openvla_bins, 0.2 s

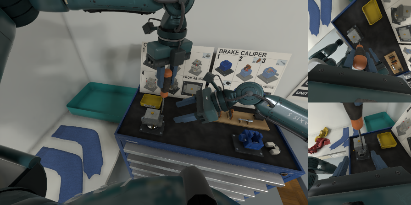R 89 32 464, -81 27 51, 21 -68 70, 66. L 36 -65 405, -4 71 70, 87 -32 37, 29. Base. Head 15 44. Camera 474, 0 -72 -70

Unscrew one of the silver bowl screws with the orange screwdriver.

128 128 128 128 128 128 152 128 129 127 128 193 192 0 128 128 128 128 128
